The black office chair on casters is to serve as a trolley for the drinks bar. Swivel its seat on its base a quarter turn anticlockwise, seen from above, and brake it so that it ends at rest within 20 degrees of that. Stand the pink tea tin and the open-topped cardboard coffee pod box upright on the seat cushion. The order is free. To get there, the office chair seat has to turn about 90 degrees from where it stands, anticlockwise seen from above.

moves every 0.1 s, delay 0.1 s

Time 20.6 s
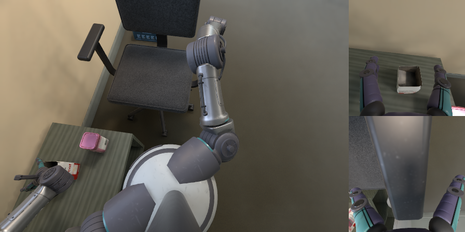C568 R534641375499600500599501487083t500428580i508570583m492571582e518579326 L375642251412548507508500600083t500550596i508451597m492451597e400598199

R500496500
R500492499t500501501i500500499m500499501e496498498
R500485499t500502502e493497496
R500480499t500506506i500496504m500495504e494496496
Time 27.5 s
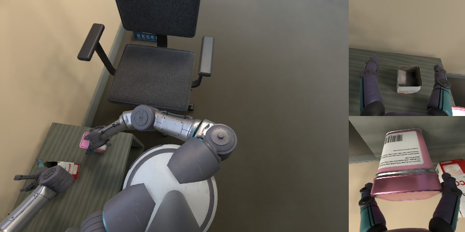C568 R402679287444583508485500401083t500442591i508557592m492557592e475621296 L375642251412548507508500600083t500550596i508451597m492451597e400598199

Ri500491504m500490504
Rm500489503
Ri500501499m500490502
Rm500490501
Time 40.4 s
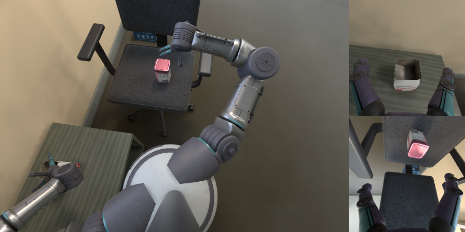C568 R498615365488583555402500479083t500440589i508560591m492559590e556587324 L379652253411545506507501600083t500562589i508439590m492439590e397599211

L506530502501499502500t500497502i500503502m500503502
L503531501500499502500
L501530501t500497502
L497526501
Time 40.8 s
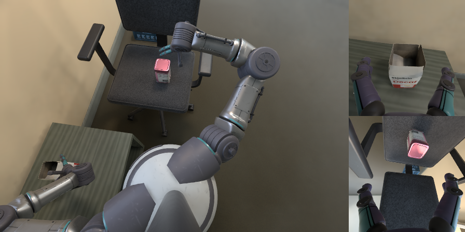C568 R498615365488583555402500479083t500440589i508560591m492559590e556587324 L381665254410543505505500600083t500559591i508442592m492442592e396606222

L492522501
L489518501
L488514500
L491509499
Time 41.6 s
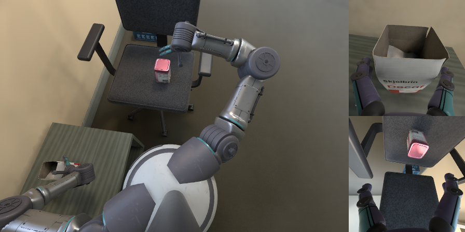C568 R498615365488583555402500479083t500440589i508560591m492559590e556587324 L375675254410543505505500600083t500559591i508442592m492442592e397611224

hold
Lt500497502i500501501m500501501
Lt500494504i500505503m500505503
Lt500499500i500508505m500508505
Li500510504m500510504
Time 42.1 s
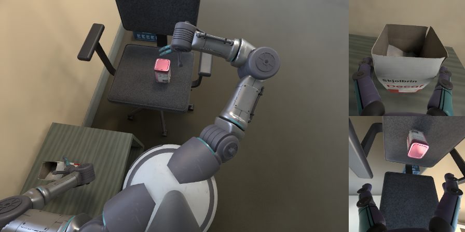C568 R498615365488583555402500479083t500440589i508560591m492559590e556587324 L375675254410543505505500600083t500556593i508445593m492445593e397611224

Li500511503m500511503
Li500511501m500499499
Li500510500m500495499
Lt500500501i500505501m500497500
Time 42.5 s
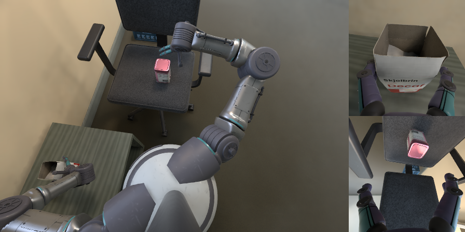C568 R498615365488583555402500479083t500440589i508560591m492559590e556587324 L375675254410543505505500600083t500557591i508457597m492452596e397611224

Lt500493504m500511503
Lt500486506i500508502m500518503
Lt500482506i500514502m500519503
Li500517502m500512502
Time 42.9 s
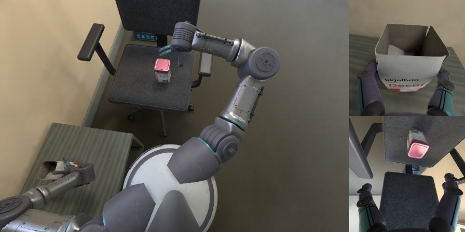C568 R498615365488583555402500479083t500440589i508560591m492559590e556587324 L375675254410543505505500600082t500552594i508459597m492459598e397611224

Lt500483505i500523499m500516500
Lt500485505m500517500
Li500523499
L500499500
L500497500
L500495500
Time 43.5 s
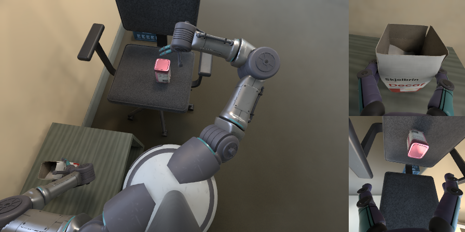C568 R498615365488583555402500479083t500440589i508560591m492559590e556587324 L375675254410543505505500600079t500550595i508460597m492460597e397611224

L501493500
L501492500t500485505i500522500
L500491500500499501500
L500490500
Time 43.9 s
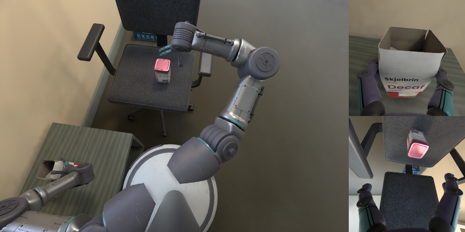C568 R498615365488583555402500479083t500440589i508560591m492559590e556587324 L375672254410543505505500600079t500550595i508460597m492460597e397609223

L500491501
L500493500t500486505i500521500
L500496500
L500498500
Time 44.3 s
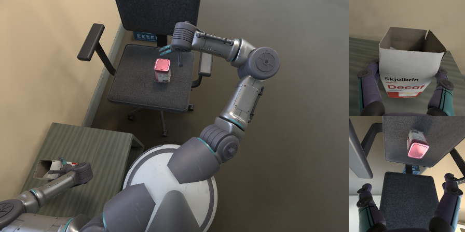C568 R498615365488583555402500479083t500440589i508560591m492559590e556587324 L375669254410542504505500600079t500551595i508460597m492460597e397608222

hold
hold
Lt500482505i500524499m500519500
Lt500472505i500532497m500527499
Lt500470505i500533496m500529498
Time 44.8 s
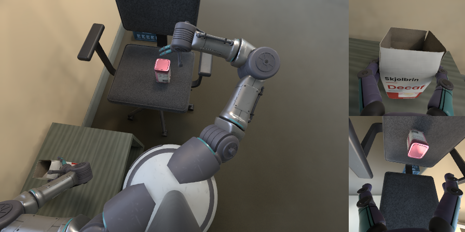C568 R498615365488583555402500479083t500440589i508560591m492559590e556587324 L375669254410542504505500600079t500551595i508461597m492460597e397607222

L501499501500501500500i500534496m500530498
L501499503m500531498
L502498505500502501500i500535495
L504497508500504501500
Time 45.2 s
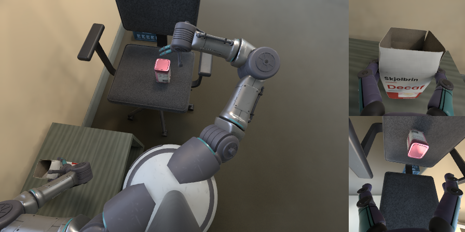C568 R498615365488583555402500479083t500440589i508560591m492559590e556587324 L375668255410542505506500600075t500547596i508461597m492460597e397607223

L506496512501505501500
L507495514501506501500
L507494516500507502500
L507493518500508502500
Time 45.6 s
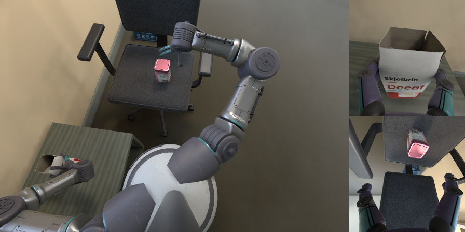C568 R498615365488583555402500479083t500440589i508560591m492559590e556587324 L378667261410541513514500599075t500547596i508461597m492460597e397607226

L507494517500507502500t500475504i500536495m500532497
L507495516500507501500
L506496513500506501500
L504496510501504501500
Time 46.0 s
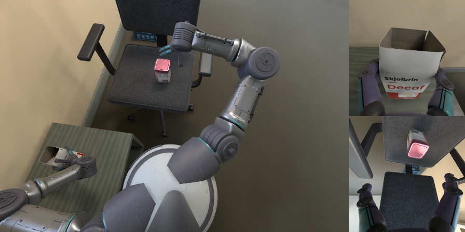C568 R498615365488583555402500479083t500440589i508560591m492559590e556587324 L380664268411539523525500597075t500547596i508461597m492461597e398606230

L503497506501503501500
L502498504
hold
hold
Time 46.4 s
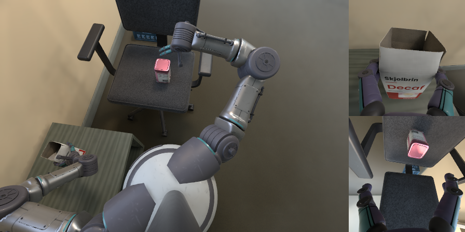C568 R498615365488583555402500479083t500440589i508560591m492559590e556587324 L382664271411538526528500596075t500547596i508461597m492461597e398605231

L500499500
hold
hold
L501498501500501500500m500533497
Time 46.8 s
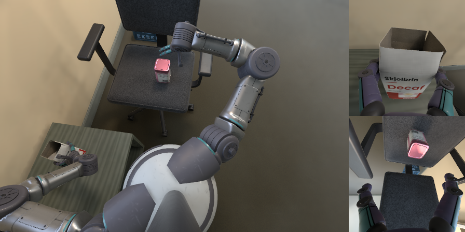C568 R498615365488583555402500479083t500440589i508560591m492559590e556587324 L382664271411538526528500596075t500547596i508461597m492461597e398605231

L502497504500502500500
L503496508500503500500
L504493512500505500500
L506491516500507501500
